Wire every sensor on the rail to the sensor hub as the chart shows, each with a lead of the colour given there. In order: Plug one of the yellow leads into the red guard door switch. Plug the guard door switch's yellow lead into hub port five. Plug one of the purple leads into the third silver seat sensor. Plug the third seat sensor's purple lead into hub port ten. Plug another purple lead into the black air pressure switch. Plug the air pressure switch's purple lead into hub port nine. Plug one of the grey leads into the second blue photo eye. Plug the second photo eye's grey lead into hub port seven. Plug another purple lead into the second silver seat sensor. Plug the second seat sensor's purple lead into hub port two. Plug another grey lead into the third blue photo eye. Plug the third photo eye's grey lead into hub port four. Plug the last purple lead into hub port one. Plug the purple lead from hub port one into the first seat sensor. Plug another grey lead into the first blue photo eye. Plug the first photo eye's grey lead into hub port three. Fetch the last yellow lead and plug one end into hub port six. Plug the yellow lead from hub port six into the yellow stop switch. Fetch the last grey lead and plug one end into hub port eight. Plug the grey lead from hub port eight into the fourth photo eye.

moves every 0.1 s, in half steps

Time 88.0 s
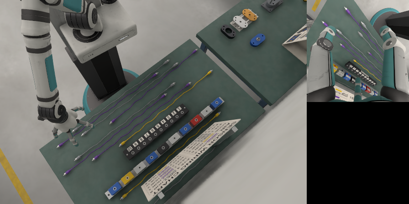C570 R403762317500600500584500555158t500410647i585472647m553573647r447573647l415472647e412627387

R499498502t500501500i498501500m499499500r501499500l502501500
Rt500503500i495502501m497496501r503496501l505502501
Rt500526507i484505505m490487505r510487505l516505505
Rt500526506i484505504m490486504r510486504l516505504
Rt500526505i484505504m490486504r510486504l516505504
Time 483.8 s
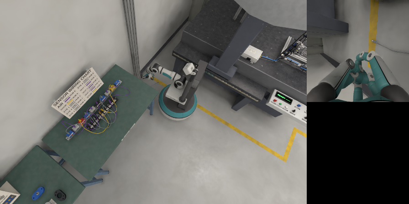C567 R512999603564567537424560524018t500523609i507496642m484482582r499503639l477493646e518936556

R501542502e500544500
R500538500e500540500
R500536500e500538500
R502534499e500538500
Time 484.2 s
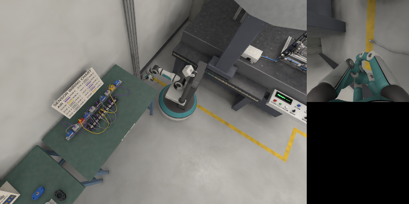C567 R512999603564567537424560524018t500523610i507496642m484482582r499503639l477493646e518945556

R502536499e500540500
R500542500e500544500
R500536500e500540500
R500538500e500540500
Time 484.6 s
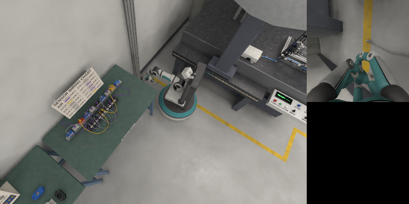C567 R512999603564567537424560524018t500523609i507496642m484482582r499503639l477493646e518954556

R500534500e500538500
R501536502e500540500
R501536502e500540500
R502534499e500536500
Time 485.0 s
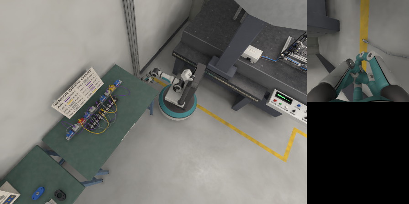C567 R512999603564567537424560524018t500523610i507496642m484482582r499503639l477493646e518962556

R500526500e500530500
R500520500e500524500
R500512500e500516500
hold
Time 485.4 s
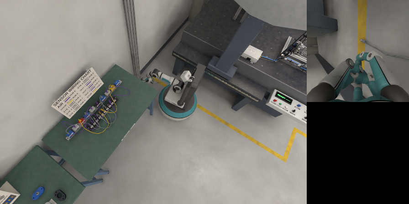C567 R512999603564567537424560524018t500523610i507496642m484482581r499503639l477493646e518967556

hold
R500500500
hold
hold
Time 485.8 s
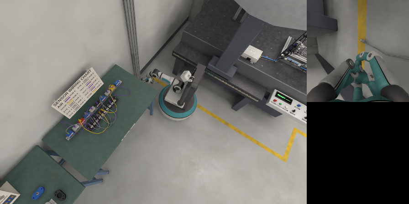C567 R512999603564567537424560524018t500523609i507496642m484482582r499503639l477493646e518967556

R504524502
R510550503
R512564504
R510566503500498500500
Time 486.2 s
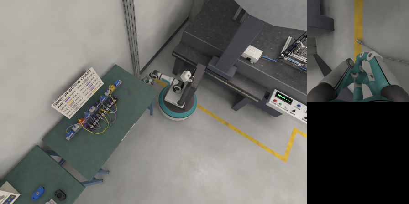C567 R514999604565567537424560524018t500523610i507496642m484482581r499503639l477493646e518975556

R508554501
R506536501
R501516502
R503506500
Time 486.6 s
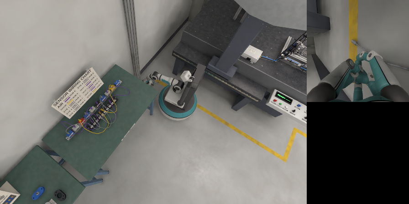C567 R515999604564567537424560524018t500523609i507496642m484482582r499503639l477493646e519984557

R500500500
hold
hold
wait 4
R498500501
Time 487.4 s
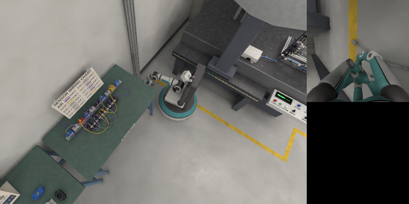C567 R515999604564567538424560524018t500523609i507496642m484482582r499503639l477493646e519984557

hold
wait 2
Ri505500504r494506506
hold
Ri505500504r494506506
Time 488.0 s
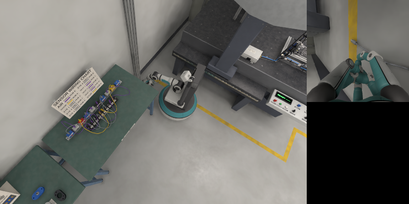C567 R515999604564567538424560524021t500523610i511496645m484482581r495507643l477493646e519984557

Rr496504504
hold
hold
Rr500501500
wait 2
R517506507
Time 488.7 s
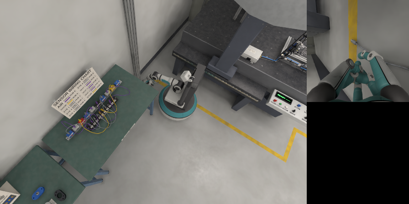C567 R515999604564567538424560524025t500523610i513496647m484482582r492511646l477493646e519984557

R538514515
R556522524499500498500
R566528527
R558534523498498501500
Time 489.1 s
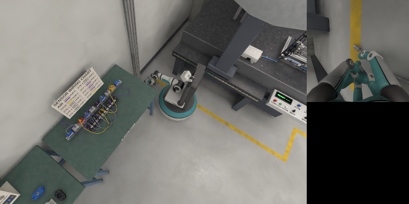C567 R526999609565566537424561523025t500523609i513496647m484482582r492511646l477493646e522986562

R539538514500498503500
R519534506
R507526503
R501514502
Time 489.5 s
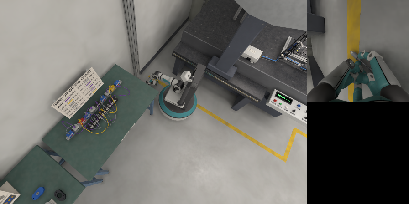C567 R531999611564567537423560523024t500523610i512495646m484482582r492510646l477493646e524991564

Ri501501500
Ri503504500r500504502
Ri505506501r501507503
Ri504508501r504506502
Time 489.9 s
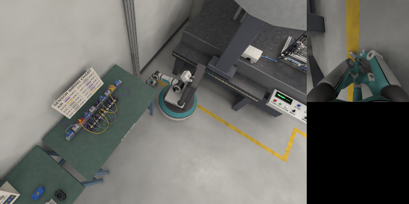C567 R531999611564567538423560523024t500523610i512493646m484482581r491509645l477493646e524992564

R502502499i488509491r511491491
hold
Ri491506494r508492493
Ri495506496r507495495
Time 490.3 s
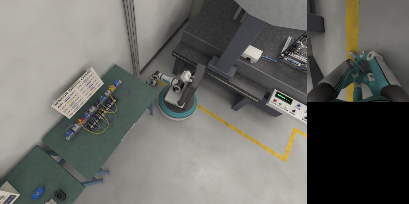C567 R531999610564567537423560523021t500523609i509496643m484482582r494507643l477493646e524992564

hold
hold
hold
hold
